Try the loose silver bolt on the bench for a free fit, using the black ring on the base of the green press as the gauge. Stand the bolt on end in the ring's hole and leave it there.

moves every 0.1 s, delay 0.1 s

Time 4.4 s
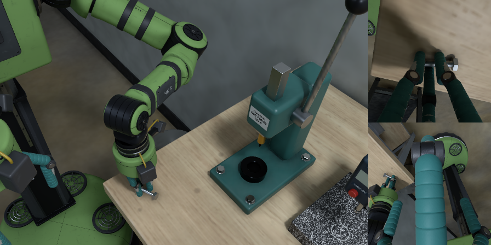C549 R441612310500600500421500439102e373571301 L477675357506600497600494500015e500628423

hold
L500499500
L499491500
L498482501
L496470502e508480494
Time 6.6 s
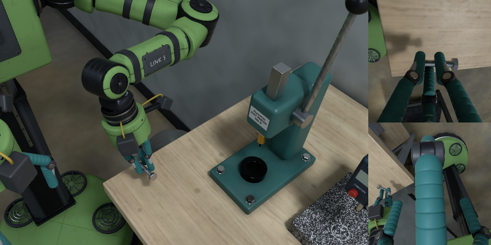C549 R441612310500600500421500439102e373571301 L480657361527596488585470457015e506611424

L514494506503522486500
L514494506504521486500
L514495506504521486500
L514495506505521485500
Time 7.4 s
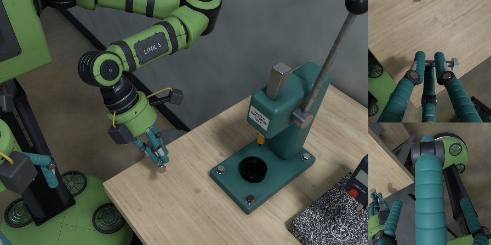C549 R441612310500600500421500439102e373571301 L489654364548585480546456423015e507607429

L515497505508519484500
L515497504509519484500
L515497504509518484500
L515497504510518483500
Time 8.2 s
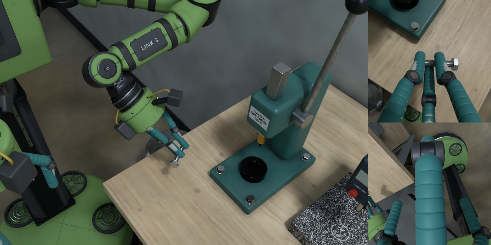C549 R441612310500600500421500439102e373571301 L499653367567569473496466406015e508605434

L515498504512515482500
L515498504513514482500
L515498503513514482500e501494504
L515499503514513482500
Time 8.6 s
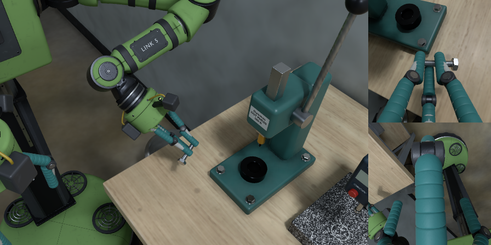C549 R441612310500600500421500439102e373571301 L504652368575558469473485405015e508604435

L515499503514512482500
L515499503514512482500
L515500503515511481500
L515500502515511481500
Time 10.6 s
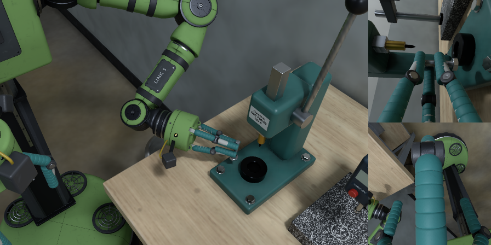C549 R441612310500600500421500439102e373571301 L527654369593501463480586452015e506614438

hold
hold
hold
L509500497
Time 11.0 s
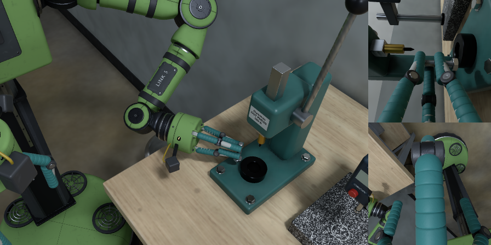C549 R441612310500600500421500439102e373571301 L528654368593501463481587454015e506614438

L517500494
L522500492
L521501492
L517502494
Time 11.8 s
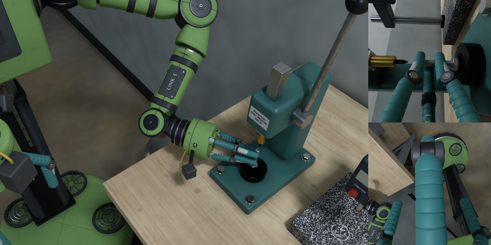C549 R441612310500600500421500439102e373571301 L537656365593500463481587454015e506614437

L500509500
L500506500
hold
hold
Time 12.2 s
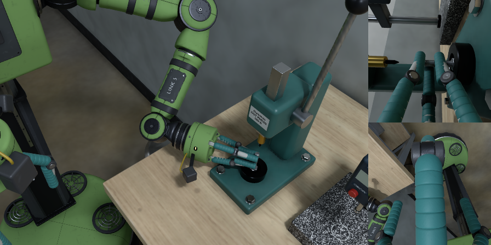C549 R441612310500600500421500439102e373571301 L537659365593500463481587454015e506615436

hold
L500500500500500500515
hold
hold
hold
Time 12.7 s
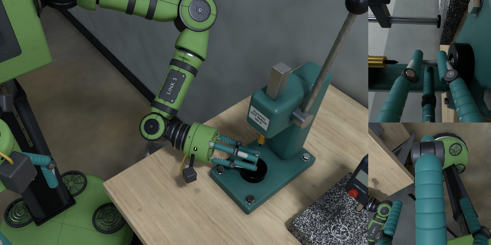C549 R441612310500600500421500439102e373571301 L537659365593500463481587454031e506615436

L498500501
L491500504
L481499508
L469496512
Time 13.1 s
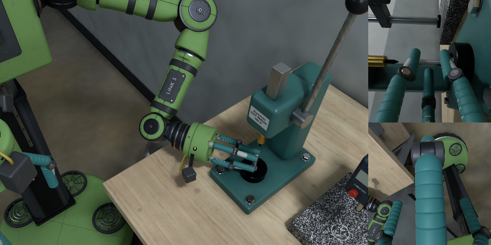C549 R441612310500600500421500439102e373571301 L536659365593500463481587454030e506616437

L459492516
L452484519e497508509
L451476520500500500531e495511515
L458472517e494512517
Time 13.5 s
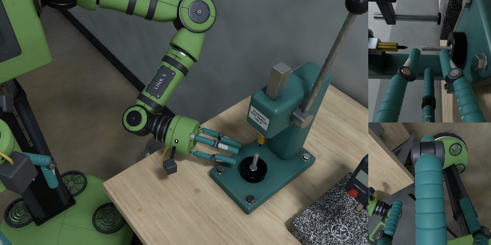C549 R441612310500600500421500439102e373571301 L523656370593501463481587454031e505618439

L469473513e495510515
L482481508
hold
hold
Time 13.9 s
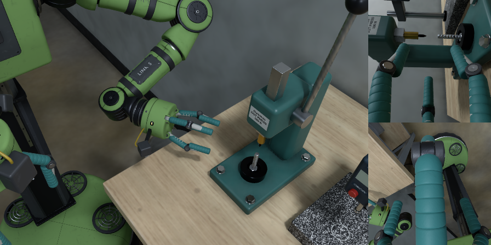C549 R441612311500600500421500439102e373571301 L513648374593501463480587454061e503620443

hold
hold
hold
hold
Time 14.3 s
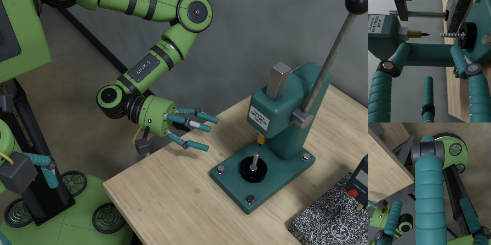C549 R441612310500600500421500439102e373571301 L512648375593501463481587454061e503620443

hold
hold
hold
hold
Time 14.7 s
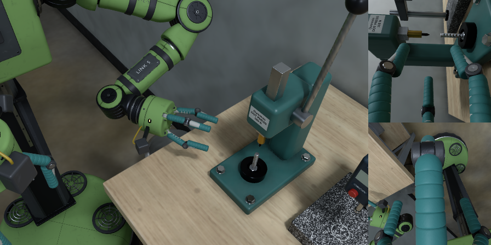C549 R441612310500600500421500439102e373571301 L512648375593501463481587454061e503620443

hold
hold
hold
hold
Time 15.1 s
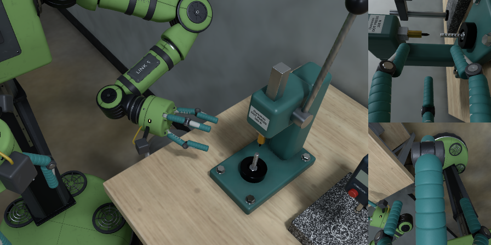C549 R441612310500600500421500439102e373571301 L512648375593501463481587454061e503620443

done
